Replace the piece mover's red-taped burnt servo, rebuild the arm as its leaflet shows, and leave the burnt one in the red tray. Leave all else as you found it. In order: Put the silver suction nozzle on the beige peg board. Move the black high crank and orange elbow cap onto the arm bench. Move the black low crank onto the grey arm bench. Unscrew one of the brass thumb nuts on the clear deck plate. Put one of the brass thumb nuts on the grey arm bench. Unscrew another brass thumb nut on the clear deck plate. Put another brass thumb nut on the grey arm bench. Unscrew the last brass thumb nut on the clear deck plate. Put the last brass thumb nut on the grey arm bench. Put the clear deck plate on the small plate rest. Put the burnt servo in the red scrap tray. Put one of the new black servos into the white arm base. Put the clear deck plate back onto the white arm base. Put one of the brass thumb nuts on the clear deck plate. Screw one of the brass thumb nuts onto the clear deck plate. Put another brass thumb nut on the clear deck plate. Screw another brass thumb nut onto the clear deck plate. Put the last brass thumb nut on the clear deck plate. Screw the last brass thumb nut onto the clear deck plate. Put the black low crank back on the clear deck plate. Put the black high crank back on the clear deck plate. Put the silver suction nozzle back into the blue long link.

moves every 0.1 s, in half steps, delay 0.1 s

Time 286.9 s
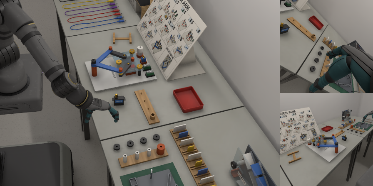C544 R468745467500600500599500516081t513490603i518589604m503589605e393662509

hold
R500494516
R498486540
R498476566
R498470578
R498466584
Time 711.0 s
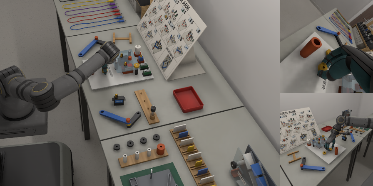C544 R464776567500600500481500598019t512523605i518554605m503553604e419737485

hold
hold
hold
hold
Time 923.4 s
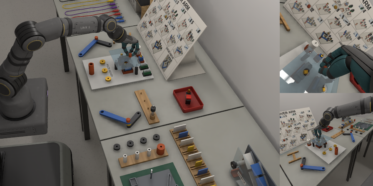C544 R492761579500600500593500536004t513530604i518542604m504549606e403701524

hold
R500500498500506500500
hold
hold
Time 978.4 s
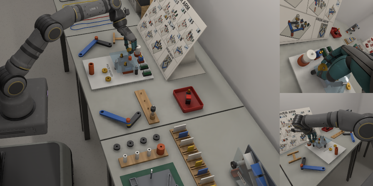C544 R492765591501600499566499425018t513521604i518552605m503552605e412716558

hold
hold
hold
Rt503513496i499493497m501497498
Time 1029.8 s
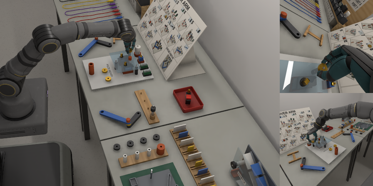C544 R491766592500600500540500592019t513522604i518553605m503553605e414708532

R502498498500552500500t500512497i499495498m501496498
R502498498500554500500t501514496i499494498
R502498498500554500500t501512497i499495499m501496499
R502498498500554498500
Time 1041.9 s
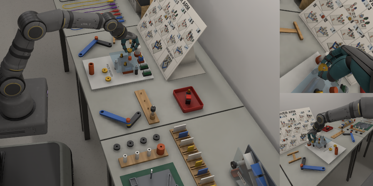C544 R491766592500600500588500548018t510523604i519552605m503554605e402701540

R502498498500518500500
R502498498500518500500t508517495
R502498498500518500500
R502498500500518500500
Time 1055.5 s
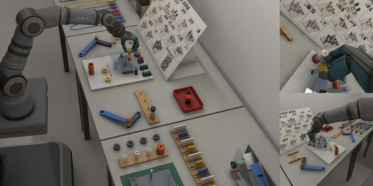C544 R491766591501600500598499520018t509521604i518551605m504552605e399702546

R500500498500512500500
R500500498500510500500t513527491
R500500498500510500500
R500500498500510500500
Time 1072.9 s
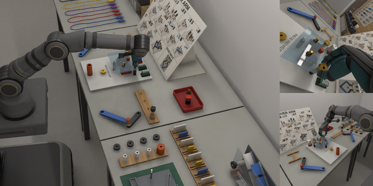C544 R497764564500600500493500600019t513522605i518553605m504554605e424718533

R500506500
R500508500
R500508500
R502508500
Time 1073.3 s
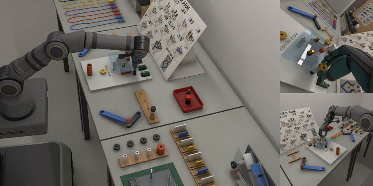C544 R497765564500600500493500600019t513522605i518553605m504554605e424718533

R500498500t502516495i499491497m500496498
hold
hold
Rt501516496
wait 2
R502500500500508498500t501513497i500492498m500497499
R502500500500524498500t501515496i500491498
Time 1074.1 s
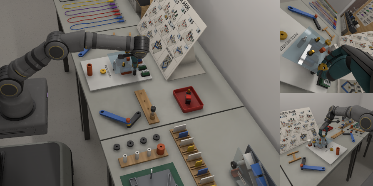C544 R497765564500600500493500600019t513522605i517553605m503553605e424718533

R502502500500540500500t501517495i500490497
R502502500500552500500t501518494i499489496m501496498
R502502500502558500500
R502500500500562500500t502518495
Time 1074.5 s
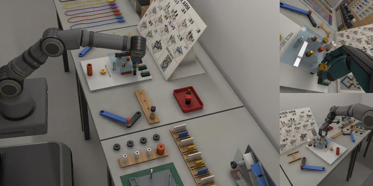C544 R497765564500600500509500600019t513522605i518553605m503553605e420713534

R502500500500564500500i499490497m500496499
R502500500500564500500
R502500500500564500500t502516495i499491497m500497499
R502500500500562500500t502518495i499490497m500496499
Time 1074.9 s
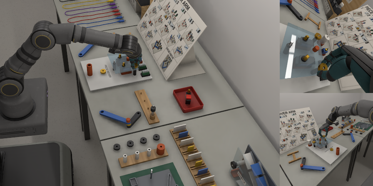C544 R497765564500600500541500591019t513522605i518553605m504553605e412707535

R502500500500562500500
R502500500502562500500
R502500498502562498500
R502500500500562498500t501516496
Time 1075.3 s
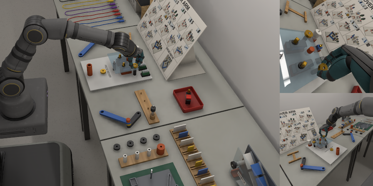C544 R497765565500600500568500573019t513522605i517553605m504553605e406703536

R502500500500562500500t502518494
R502500500500564500500
R502500498500564500500t502517495
R502500500500564500500t502517495
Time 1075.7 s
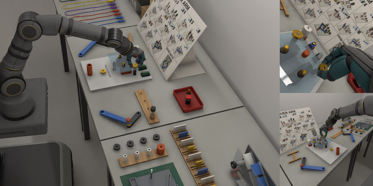C544 R497765565500600500588500547019t513522604i517553606m504554605e400700539

R502500500500562500500t502518495i500489496m500495498
R502500500500562500500t502516496i500490497
R502500500500562500500t502517495i500489496e486510552
R502500500500564500500t502518495
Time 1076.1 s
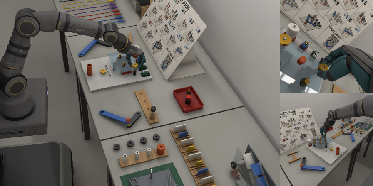C544 R498765565500600500599500516018t513522604i518553605m503554605e397700544

R502500500500564500500
R500500498500564498500
R500500498500564498500
R500500500500564498500
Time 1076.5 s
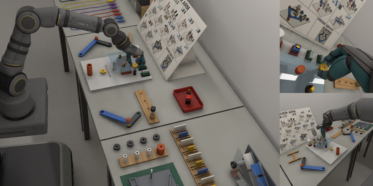C544 R498765565500600500598500483018t512523604i518552605m503554605e396703552

R500500500500562500500
R500500500500562500500
R502500498500562500500
R500500498500562500500t503514496i499491497
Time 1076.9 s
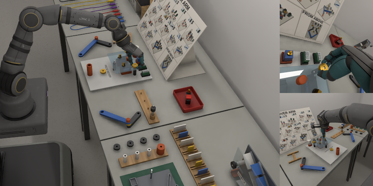C544 R498765565501600500587499451018t512523604i518553605m503554605e397707560

R500500498500562500500t503516495i499489497
R500502500502560500500t503512497i499492498m500495499
R500502500500550500500i499491497m500495498
R500502500500534500500t502514496i499490497
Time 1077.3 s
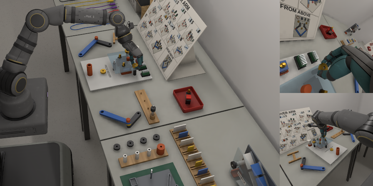C544 R498765564501600500567499426019t513523604i518554606m503555605e401714566

Rt502516495i499488496m501494497
hold
hold
hold
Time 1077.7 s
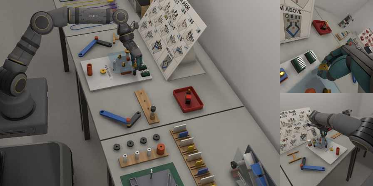C544 R498765564501600500555499417018t513523604i517554606m504555605e404718568

Rt502513496i500490497m500495498
Rt501505499i500496499m500498500
Rt500499500i500501500m500501500
Rt500499500m500501500
Rt500498500i499502500m500502500
Rt500498500i500502500m500502500
Rt500495500i500506500m500505500
Rt500494500i500509499m500508500
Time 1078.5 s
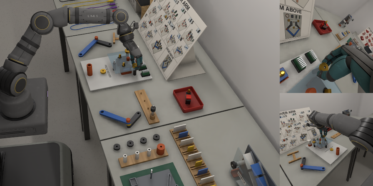C544 R498765565501600500555499417026t513520604i517558606m504558605e404718568

Ri500507499m500506500
Ri500503500m500503500
hold
Rt500499500
R502498498
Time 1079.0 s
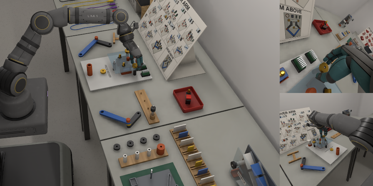C544 R498765565501600500555499417036t513515604i517564606m504564605e404718568

R500492496
R500484496500498500500i501500500
R500478496500486500500
R500478498500468500500
R500484498500440500500
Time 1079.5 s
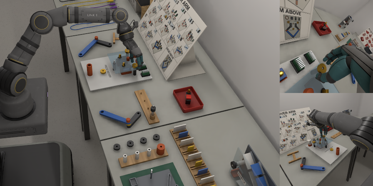C544 R498763564501600500558499418036t513515604i518564606m504564605e404717568

R500490498500418500500
R500496498500402500500
R500500498500394500500
R500502500500390500500
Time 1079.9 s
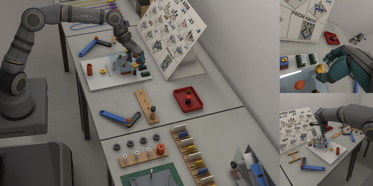C544 R498762564500600500586500449036t513515604i518564606m504564605e398709562

R500500500500390500500
R500498500500390498500
R500496498500390498500
R502494498502390498500
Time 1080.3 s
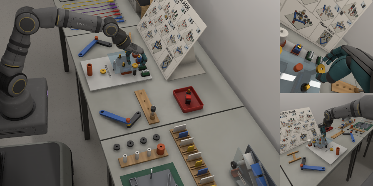C544 R498762565500600500600500504036t513515604i518564606m504564605e396701548

R502494498502390498500
R502496500502390500500
R502496500502390500500e558526474
R500498500502390500500
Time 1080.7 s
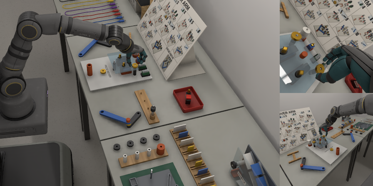C544 R498762564500600499582501558036t513515604i518564606m504564605e401700538

R500498500502388500500
R500500500502388500500
R500500498502390502500
R498500498502404502500
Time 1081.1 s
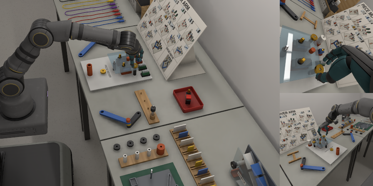C544 R498762565501600499536501593036t513515604i518564606m504564605e411706536

R498500496502422502500
R498506498502448502500
R498514498
R500520498
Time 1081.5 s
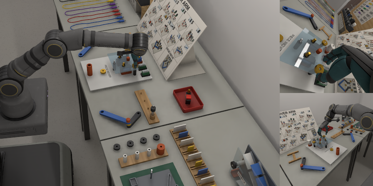C544 R498762564501600500495500600036t513515604i518564606m504564605e424718534

R500520498
R500516498
R500510500
hold
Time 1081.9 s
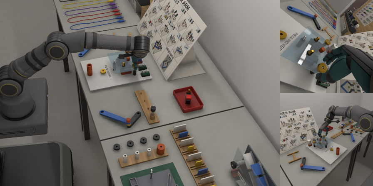C544 R498765564500600500493500600036t513515604i518564606m504564605e424718534

hold
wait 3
Rt500505500i500494500m500495500
hold
Ri500493500m500495500
